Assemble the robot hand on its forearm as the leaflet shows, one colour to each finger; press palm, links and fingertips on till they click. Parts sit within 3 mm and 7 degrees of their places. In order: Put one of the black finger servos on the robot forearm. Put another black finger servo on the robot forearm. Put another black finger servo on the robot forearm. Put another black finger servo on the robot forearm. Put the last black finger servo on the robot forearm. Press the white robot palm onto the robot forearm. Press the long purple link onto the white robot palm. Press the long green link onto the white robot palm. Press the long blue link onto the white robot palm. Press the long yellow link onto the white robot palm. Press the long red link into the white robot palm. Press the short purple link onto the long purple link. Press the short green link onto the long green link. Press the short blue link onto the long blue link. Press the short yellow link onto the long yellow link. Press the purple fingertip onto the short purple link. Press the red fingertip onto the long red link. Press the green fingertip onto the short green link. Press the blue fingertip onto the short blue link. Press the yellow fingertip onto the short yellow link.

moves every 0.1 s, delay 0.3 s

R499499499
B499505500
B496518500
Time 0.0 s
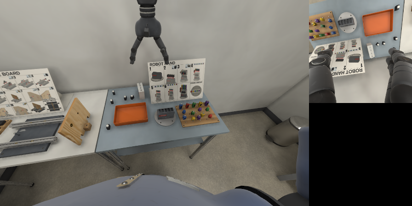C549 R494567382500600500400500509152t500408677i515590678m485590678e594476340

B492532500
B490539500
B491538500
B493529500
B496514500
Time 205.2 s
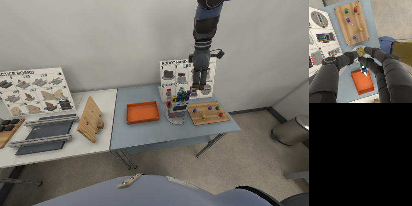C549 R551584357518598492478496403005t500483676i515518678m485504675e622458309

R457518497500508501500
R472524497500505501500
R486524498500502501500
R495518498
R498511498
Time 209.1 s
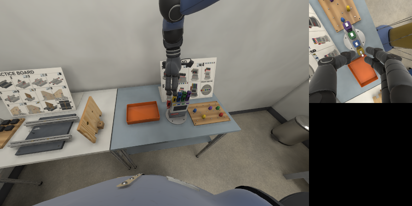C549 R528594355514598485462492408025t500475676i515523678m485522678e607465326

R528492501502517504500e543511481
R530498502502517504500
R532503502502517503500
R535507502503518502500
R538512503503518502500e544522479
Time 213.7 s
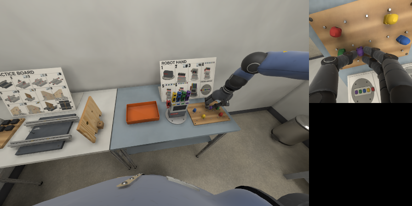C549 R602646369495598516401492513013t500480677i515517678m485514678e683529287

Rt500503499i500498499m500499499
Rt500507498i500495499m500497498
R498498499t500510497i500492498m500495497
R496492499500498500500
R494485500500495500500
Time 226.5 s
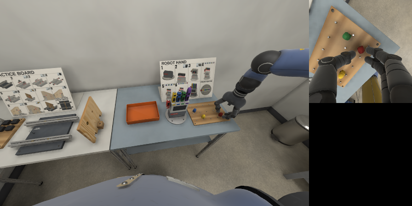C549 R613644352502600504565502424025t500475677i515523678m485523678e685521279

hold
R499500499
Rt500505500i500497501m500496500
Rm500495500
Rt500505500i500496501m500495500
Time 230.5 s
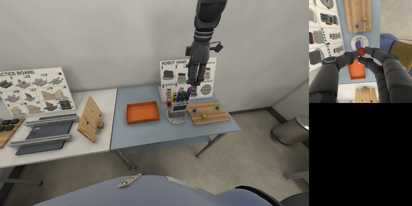C549 R543578354506600501496501400004t500484675i515518678m485503675e635465305

R469534498500513501500e479519533
R479538497500508501500e487522529
R490536498500504501500e494523523
R496530499e500521517
R499521499i500490496e503516511
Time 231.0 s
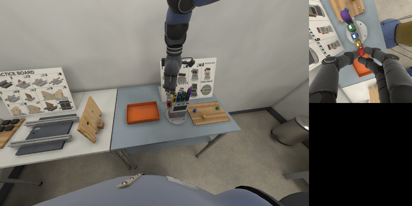C549 R521595353506600498469500405004t500484675i515518678m485503675e614470327

R500513499e503510506
R499506498
hold
hold
R499499500
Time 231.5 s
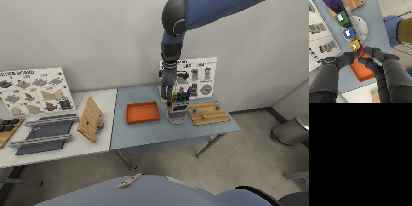C549 R520606353505600498467500405004t500484675i515517677m485503675e613476332

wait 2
R499499500
R500499502499500500500
R500500502498501500500
R499502501
R499502500500500500500
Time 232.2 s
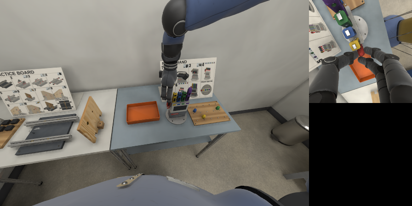C549 R520606354505600498468499405004t500484675i515517677m485503675e613477333

R499502499
R499502499
hold
hold
Rt500507498i500488496m500498500
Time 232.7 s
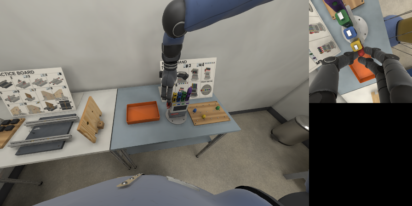C549 R520607354505600496467498406004t500484675i515517677m485503675e614478333

Rt500513495i500484494m500494498
R499500500t500514494i500483493m500493497
Rt500514494i500482493
R499501500t500514494m500496498
hold
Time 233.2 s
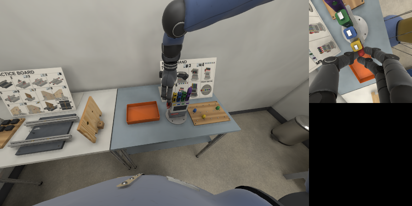C549 R520607354505600496467498406001t500485675i515517677m485500674e613478334

hold
hold
R499501499
R499501499501500499500
R499503499
R499504499
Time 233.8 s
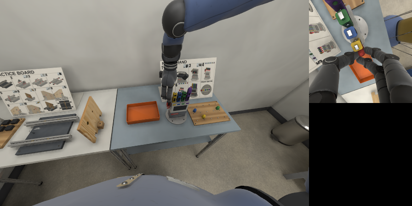C549 R520607355505600496467498406000t500485675i515518677m485498673e613478334

R499505499
R500506499
R500506499
R499506499
R499506499
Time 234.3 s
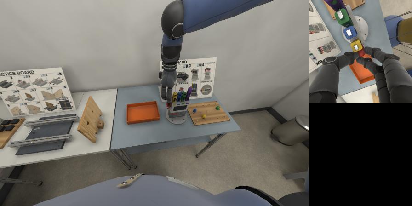C549 R520608355505600497467499406000t500485675i515518677m485498673e613478334

R499506499
hold
Rt500512495i500480492
hold
hold
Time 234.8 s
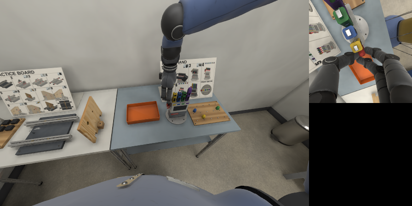C549 R520609355505600497467499406000t500486675i515519677m485498673e612479335

R500503499t500506498i500489497m500498499
R499500498t500501500i500500501m500499500
R499500498t500498500i500501500m500502500
Rt500497500i500502500m500503500
Rt500496499i500503499m500504500
Rt500493500i500506500m500514502
R499499499t500492501i500507500m500519503
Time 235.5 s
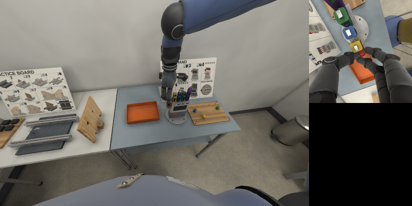C549 R520609354505600497467499406004t500484675i515521678m485499673e613479335

Rt500495502i500503501m500518504
R499498499i500499500
R499491499i500496500m500506502
R500482499e504490491
R502470500e508484484
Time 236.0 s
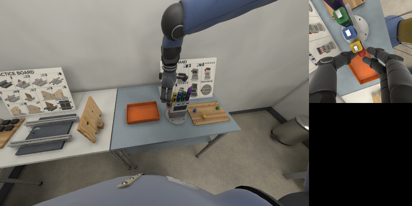C549 R520609354505600497467499406025t500476676i515527678m485518677e613479335

R506460501500500501500m500501500e515482477
R516457503500500502500e527485471
R527459506500500503500m500501500e536490468
R536465508500500504500e543497466
R541472509500500505500e544504466
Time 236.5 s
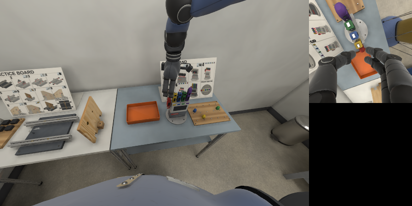C549 R524592355503600497467499406025t500476677i515523678m485522678e620470324

R544480509499500504500e544509468
R546487509500500504500e542513470
R547496509500501504500e541517472
R548503508500501503500e538521474
R548510508500500503500e536524477
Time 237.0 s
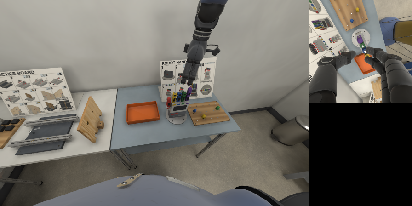C549 R545579360495600497468495406025t500476677i515523678m485523678e639471308

R547516507500500503500e534526479
R544521506500500503500e531527481
R542525505500500502500e529529482
R540528505501500502500e527530483
R538530504501501502500e525530484
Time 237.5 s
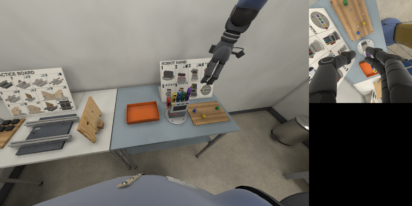C549 R574586365486599496468492406025t500476677i515523678m485523678e663486292

R536533503501501502500e523530485
R535536503500500503500e521530487
R533537503500500503500e519530488
R530538502501500503500e517529488
R528540501501500502500e515528489
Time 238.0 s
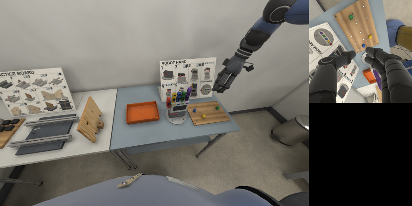C549 R593602367480598496468490406025t500476677i515523678m485523678e674499285

R526541500501501502500e513527491
R523539501501501502500e511526493
R519536500501500502500e508523496
R511528500501500501500e508524497
R505518499e507522498
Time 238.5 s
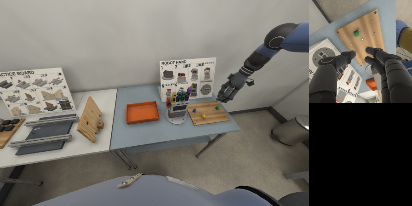C549 R610625369474597496468488406025t500476677i515523678m485523678e682514279

R501509499e505515498
hold
R499498499500500500500
hold
hold
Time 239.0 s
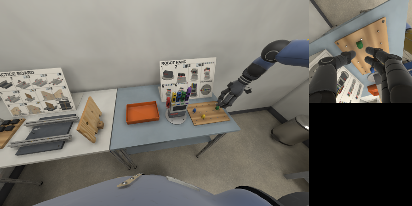C549 R614637369473596497468488406025t500476677i515523678m485523678e686524278

R499504499500501500500
R498510499e502513502
R498514499500501500500e504519501
R499515499e504521501
R499513499e503518501
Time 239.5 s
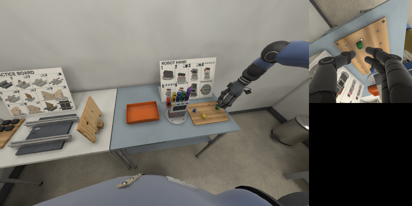C549 R614639369473596497468488406025t500476677i515523678m485523678e686525278

R499510499e502515501
R499506499
R499502499
R499500499
Rt500504500i500496500m500496500
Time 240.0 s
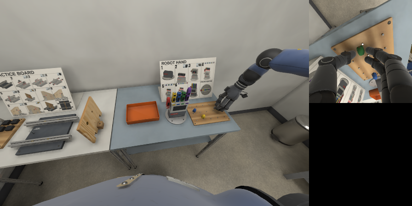C549 R614646369472596497467487406025t500476677i515523678m485523678e687534279

Rt500505500m500495500
Rt500505500i500496500
Rt500505500i500496500m500495500
Rt500505500i500496500m500495500
Rt500500501i500501500m500495500
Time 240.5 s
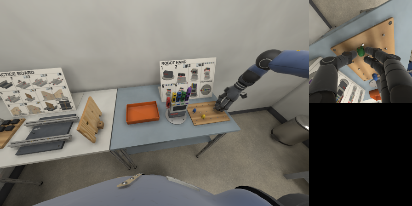C549 R614647369473596497467488406018t500479676i515520678m485520678e687534279

Rt500499500i500501500m500495500
Rm500495500
Rm500495500
Rm500495500
Rt500502499i500498499m500499499
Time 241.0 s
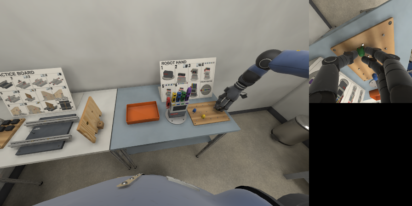C549 R614647369472596497467488406012t500482677i515520678m485513678e687534279

Rt500506498i500495498m500498498
hold
hold
Ri500495499
Rm500499500
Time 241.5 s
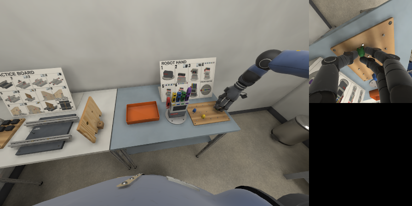C549 R614647369472596497467487406007t500484676i515519678m485508676e687534279

hold
Rt500504498i500494498
Rt500505498m500499500
Ri500493498
hold
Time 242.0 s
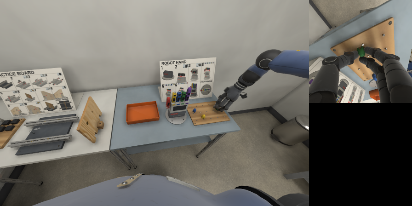C549 R614647369472596497467487406006t500484676i515519678m485507676e687534279

hold
R497492499m500499500
R493483498
R486472497t500505498i500492497
R479464496t500506498m500499499
R473460495499500499500e495483506
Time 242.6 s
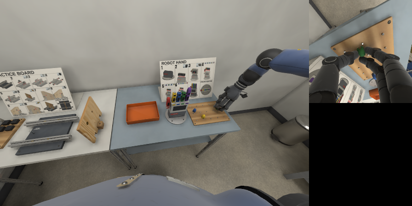C549 R613644369472596497467488406005t500485676i515519678m485505676e687534279

R470458495t500507498i500491497m500498499e493479508
R468458494
R467459494498499500500
R466460494t500507497i500490497
R464461494e490480511
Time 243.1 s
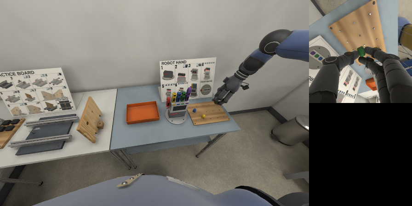C549 R601625367473596497467488406004t500485676i515519678m485504675e685526281

R464462494e489479511
R463462494e487480513
R462464494e486481514
R461465494499499501500e484478514
R459467493498499501500e480468512
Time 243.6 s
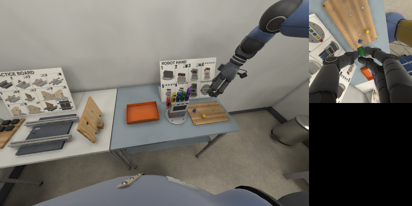C549 R580602363474596496467487406003t500486676i515519678m485503675e678512289

R458468493e478467512
R456471493e478476515
R455477493499500500500e480483518
R456489494e480489521
R460501494499499501500e482496522
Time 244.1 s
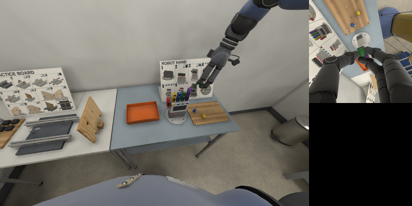C549 R558584360474596494468486406003t500486676i515519678m485503675e666496297

R473513496e490505517
R488519498
R496517498
R499511498
R499505499
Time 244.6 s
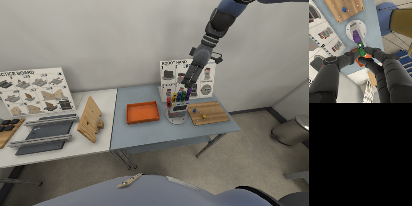C549 R541585358474596493469484406003t500486676i515519678m485503675e658491306

Rt500506498i500489496
hold
hold
hold
R500499499498500499500
